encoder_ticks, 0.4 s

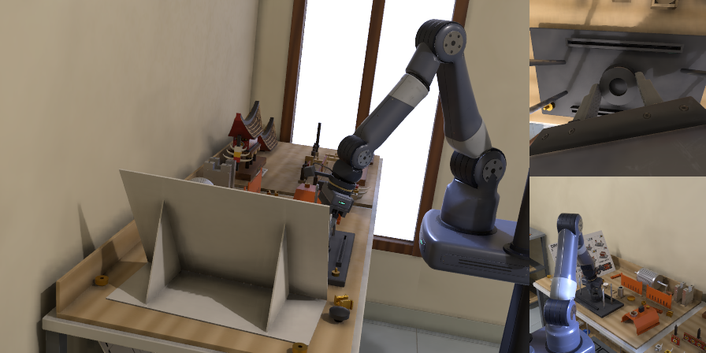R joints -34 36 104 -10 24 22, 438 234 71, 27 10 -96, 34 -94 0, 56. Torso joints 473. Base. Camera 321 1685 634, 18 -94 -28, -97 -21 9
1666,2453,3236,1939,2318,2298,56,473,0,0,2048

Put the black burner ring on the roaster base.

1666,2463,3237,1934,2308,2304,47,473,0,0,2048
